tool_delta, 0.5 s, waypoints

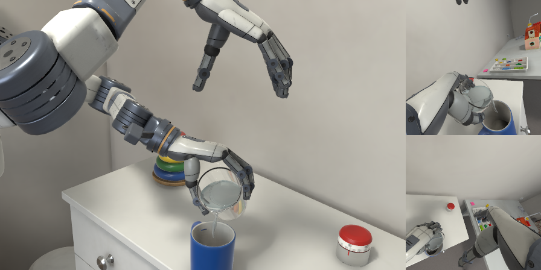R 59 204 656, 0 100 0, 100 0 1, 96, tips 15 -12 123, 21 106 124, 4 106 125, -13 107 122, -28 104 102. L 53 438 721, 40 86 -33, -91 42 -2, 63, tips 15 -7 124, 21 -84 125, 4 -86 125, -12 -87 122, -28 -82 109. Camera 1383, 1 40 92, 100 -3 0

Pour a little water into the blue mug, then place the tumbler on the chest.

R500499499 L491501504505483510485t502467495i500519498m500512498r500505500l500501500
